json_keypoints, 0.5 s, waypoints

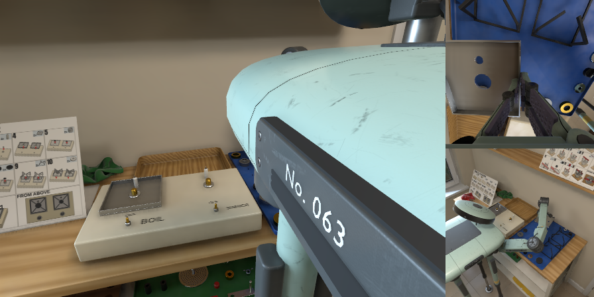R 663 -101 156, 0 0 -100, -95 -30 0, 3. Base. Camera -74 233 443, 91 -13 -39, -15 -99 -4
{"arm": {"points": [663.4, -101.1, 275.8, 674.3, -97.8, 155.9, 652.6, -104.5, 155.8]}, "base": [0.0, 0.0, 0.000]}

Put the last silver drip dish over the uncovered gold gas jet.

{"arm": {"points": [612.2, 3.2, 285.3, 619.5, 10.9, 165.4, 607.1, -4.7, 165.3]}, "base": [-0.1, 0.0, 0.000]}
